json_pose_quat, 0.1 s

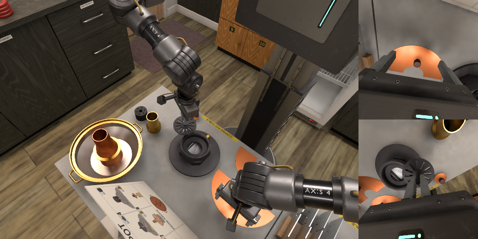R 391 -122 133, 0 0 -100, -30 -95 0, 11. L 478 209 65, 0 0 -100, 10 -100 0, 110. Base. Camera 732 226 809, -39 -44 -81, -75 66 1
{"right": {"position": [0.391, -0.122, 0.133], "rotation": [0.002, 0.988, -0.154, 0.000], "gripper": 0.011}, "left": {"position": [0.478, 0.209, 0.065], "rotation": [0.001, -0.999, -0.048, 0.000], "gripper": 0.110}, "base": [0.000, 0.000, 0.000]}

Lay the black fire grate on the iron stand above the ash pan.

{"right": {"position": [0.400, -0.067, 0.137], "rotation": [-0.001, 0.989, -0.150, 0.003], "gripper": 0.006}, "left": {"position": [0.478, 0.208, 0.065]}, "base": [0.000, 0.000, 0.001]}
